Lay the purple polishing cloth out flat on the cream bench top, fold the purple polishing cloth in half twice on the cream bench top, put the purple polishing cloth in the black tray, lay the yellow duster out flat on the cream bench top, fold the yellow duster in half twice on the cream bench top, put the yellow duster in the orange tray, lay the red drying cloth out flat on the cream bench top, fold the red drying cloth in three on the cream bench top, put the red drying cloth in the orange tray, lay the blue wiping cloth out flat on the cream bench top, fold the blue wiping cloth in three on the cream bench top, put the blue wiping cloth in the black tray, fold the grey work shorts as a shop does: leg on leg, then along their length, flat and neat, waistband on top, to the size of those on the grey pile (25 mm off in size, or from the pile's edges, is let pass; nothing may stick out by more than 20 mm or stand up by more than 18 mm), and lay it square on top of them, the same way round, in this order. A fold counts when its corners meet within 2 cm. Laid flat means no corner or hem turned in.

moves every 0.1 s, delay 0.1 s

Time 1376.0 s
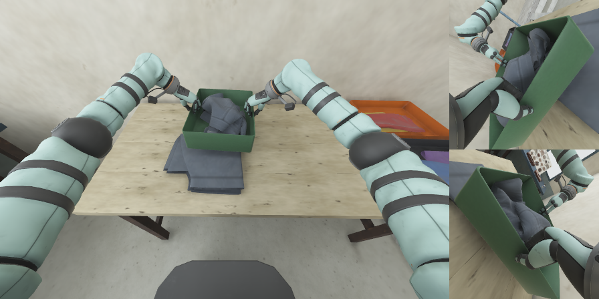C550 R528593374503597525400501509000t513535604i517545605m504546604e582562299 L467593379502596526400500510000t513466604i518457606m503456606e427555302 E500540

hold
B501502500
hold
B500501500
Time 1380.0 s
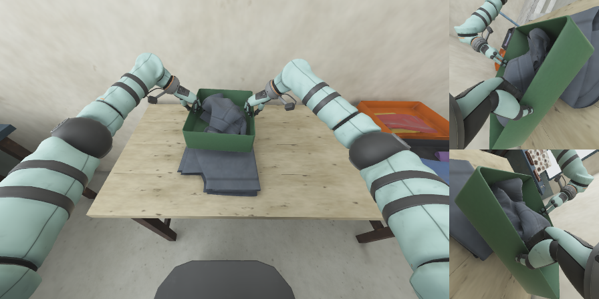C550 R528593374503597525400501509000t513535604i517545605m504546604e581562299 L467593379502596526400500510000t512466604i518457606m503456606e427555302 E500540

B500505500
B500505500
B501505500
Rt502523489 B501505500
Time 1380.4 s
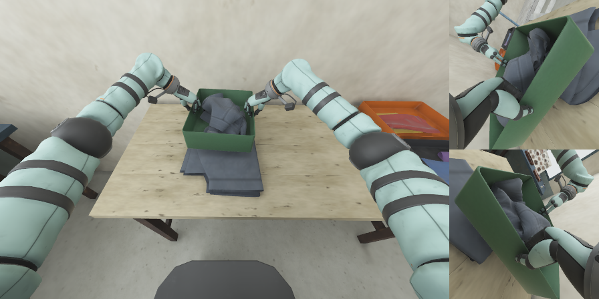C550 R528593374503597525400501509000t513535604i517545605m504546604e582562299 L467592379502596526400500510000t512466604i518457606m503456606e427555302 E500540

B500505500
B500504500
B501504500
B501504500
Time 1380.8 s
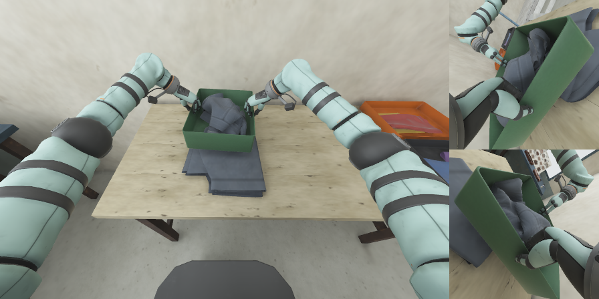C550 R528593374503597525400501509000t513535604i517545605m504546604e582562299 L467592379502596526400500510000t512466604i518457606m503456606e427555302 E500540

B500504500
B500504500
B501503500
B501503500
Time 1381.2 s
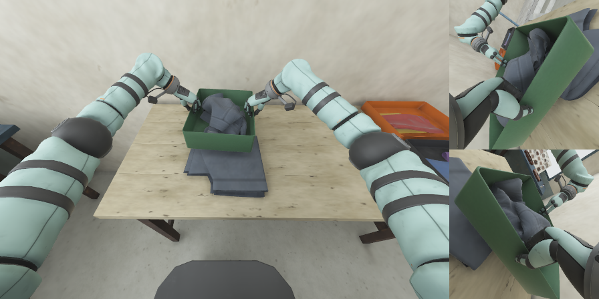C550 R528593374503597525400501509000t513535604i517545605m504546604e582562299 L467593379502596526400500510000t512466604i518457606m503456606e427555302 E500540

B500503500
B500502500
B500502500
hold
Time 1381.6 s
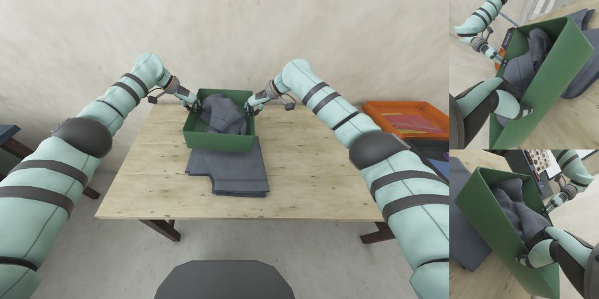C550 R528593374503597525400501509000t513535604i517545605m504546604e582562299 L467593379502596526400500510000t512466604i518457606m503456606e427555302 E500540

B500502500
hold
hold
hold
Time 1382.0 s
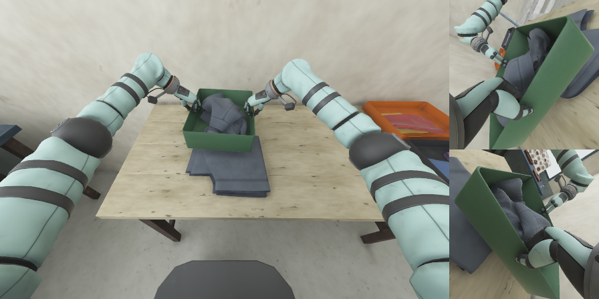C550 R528593374503597525400501509000t513535604i517545605m504546604e582562299 L467593379502596526400500510000t512466604i518457606m503456606e427555302 E500540

B501501500
B501503500
B501506500
B501508499
